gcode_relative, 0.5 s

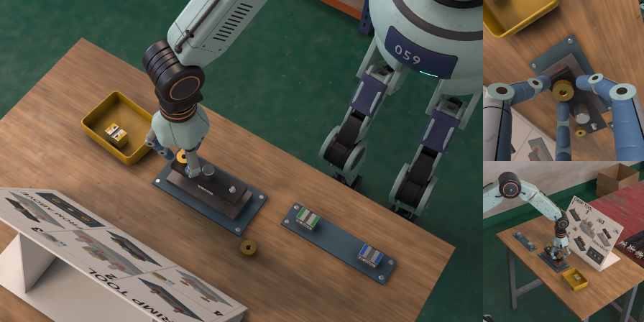R 506 -248 81, 0 0 -100, -44 90 0, 38, tips 0 -27 146, 23 13 146, -24 13 146. Base. Camera 996 180 1191, -42 -26 -87, -54 84 1

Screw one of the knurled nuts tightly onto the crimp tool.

G91 G1 X0.0 Y-0.1 Z-3.0 A0.1 B0.1 C7.8 S10.6
M100 (thumb) 0.0 6.4 0.0
M100 (index) -6.1 -3.1 0.0
M100 (middle) 6.1 -3.1 0.0
